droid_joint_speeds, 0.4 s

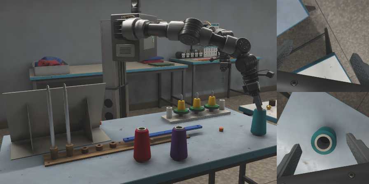R joints 89 14 -126 41 -48 13 -47, 762 -292 141, 33 -2 -94, -7 -100 0, 85. L joints 90 30 -103 84 -77 1 144, 573 263 163, 0 0 -100, 0 100 0, 110. Torso joints 780. Camera 649 -1589 485, -34 91 -22, 94 35 -2

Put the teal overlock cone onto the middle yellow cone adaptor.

[-0.17, -0.09, -0.05, -0.25, 0.11, 0.07, -0.05, 0.23, 0.00, 0.00, 0.00, -0.01, 0.00, 0.00, 0.00, 0.00, 0.000]
